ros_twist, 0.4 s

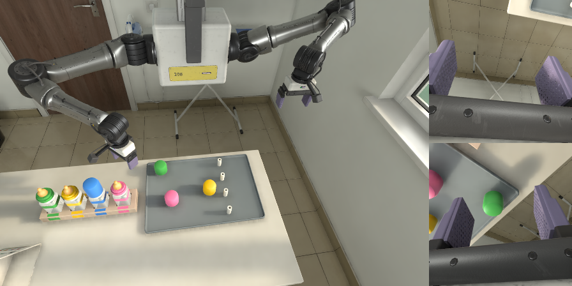R 414 -292 187, 0 0 -100, -68 -73 0, 72. L 355 346 370, 0 0 -100, 0 -100 0, 94. Base. Camera 1008 -81 940, -64 14 -76, 15 99 5

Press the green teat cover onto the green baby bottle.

right_twist: {linear: {x: -0.134, y: 0.187, z: -0.154}, angular: {x: -0.01, y: 0.00, z: 1.15}}
right_gripper: {position: 0.072}
left_twist: {linear: {x: 0.000, y: 0.000, z: 0.000}, angular: {x: 0.00, y: 0.00, z: 0.00}}
left_gripper: {position: 0.094}
cmd_vel: {linear: {x: 0.000, y: 0.000}, angular: {z: 0.000}}
